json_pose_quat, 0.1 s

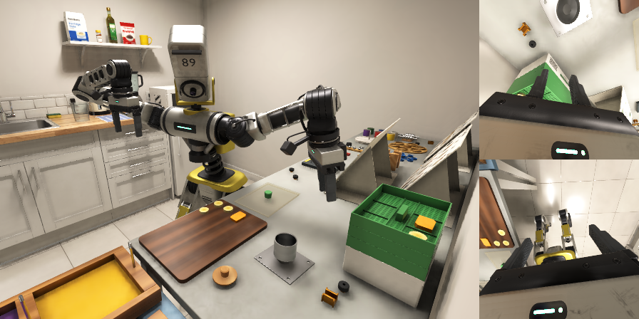R 281 -111 262, 0 0 -100, 0 -100 0, 110. L 238 591 204, -11 16 -98, -83 -56 0, 41. Base. Camera 809 716 486, -78 -51 -35, -55 83 0
{"right": {"position": [0.281, -0.111, 0.262], "rotation": [0.000, 1.000, 0.000, 0.000], "gripper": 0.110}, "left": {"position": [0.238, 0.591, 0.204], "rotation": [0.044, -0.880, 0.466, 0.087], "gripper": 0.041}, "base": [0.000, 0.000, 0.000]}

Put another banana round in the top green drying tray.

{"left": {"position": [0.243, 0.543, 0.198], "rotation": [0.038, -0.912, 0.399, 0.089]}}
